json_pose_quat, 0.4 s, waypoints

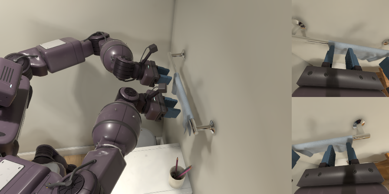R 775 -75 529, 92 1 -38, 1 -100 -1, 33. L 779 83 536, 93 1 -37, 1 -100 -1, 33. Camera 601 -604 1173, 10 68 -73, 99 -14 1
{"right": {"position": [0.775, -0.075, 0.529], "rotation": [0.005, -0.831, -0.002, -0.556], "gripper": 0.033}, "left": {"position": [0.779, 0.083, 0.536], "rotation": [0.006, -0.828, -0.004, -0.561], "gripper": 0.033}}

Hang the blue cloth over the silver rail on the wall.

{"right": {"position": [0.718, -0.082, 0.530], "rotation": [0.005, -0.829, -0.003, -0.559], "gripper": 0.042}, "left": {"position": [0.722, 0.075, 0.536], "rotation": [0.006, -0.827, -0.005, -0.562], "gripper": 0.042}}
